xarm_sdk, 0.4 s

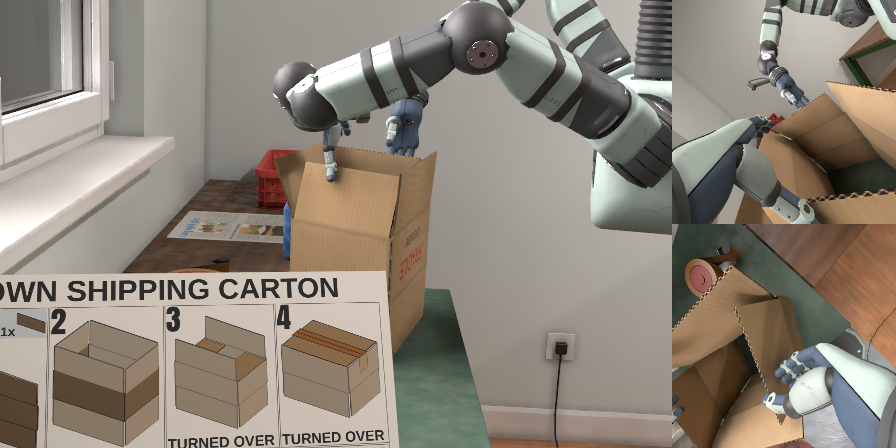R 466 8 1034, 0 96 -28, 0 -28 -96, 23, tips 12 21 105, 17 57 105, 4 57 105, -10 58 102. L 517 163 1037, -13 -39 -91, -9 92 -38, 81, tips 13 31 89, 18 -110 90, 3 -111 91, -10 -111 87. Base. Camera 172 1653 1274, 22 -95 -22, -97 -23 4
right.set_servo_cartesian([465.5, 7.9, 1033.6, -106.4, 0.1, -0.2])
right.set_gripper_position(247)
right.move_thumb(12.5, 20.9, 104.7)
right.move_index(17.3, 56.6, 104.8)
right.move_middle(3.6, 57.3, 105.1)
right.move_ring(-10.4, 58.3, 102.2)
left.set_servo_cartesian([516.8, 162.6, 1036.7, -157.6, -8.6, -178.0])
left.set_gripper_position(850)
left.move_thumb(12.5, 31.4, 88.6)
left.move_index(17.8, -110.0, 89.6)
left.move_middle(3.4, -110.9, 91.1)
left.move_ring(-10.4, -111.3, 87.5)
base.move(0.0, 0.0, 0.0)

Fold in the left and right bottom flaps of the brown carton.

right.set_servo_cartesian([464.0, 47.2, 1005.5, -116.7, 0.0, -0.2])
right.set_gripper_position(253)
right.move_thumb(12.5, 20.5, 104.1)
right.move_index(17.9, 57.9, 105.4)
right.move_middle(3.2, 58.1, 105.1)
right.move_ring(-10.4, 58.0, 102.2)
left.set_servo_cartesian([515.1, 127.6, 1003.0, -161.3, -8.5, -178.1])
left.move_thumb(12.4, 31.3, 89.1)
left.move_index(17.8, -110.1, 89.5)
left.move_middle(3.4, -111.0, 91.0)
left.move_ring(-10.3, -110.6, 87.2)
base.move(0.2, 0.0, 0.0)
